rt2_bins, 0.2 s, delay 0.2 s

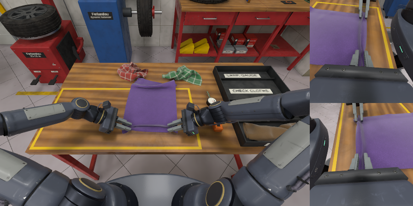R 368 -72 18, 2 79 -61, 100 -3 0, 15. L 373 125 18, -3 -79 -61, -100 3 0, 16. Base. Head 0 52. Camera 46 1 617, 61 0 -79, 0 -100 0

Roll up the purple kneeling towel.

0 128 128 128 127 128 127 238 129 128 128 128 128 128 241 128 128 128 128 128
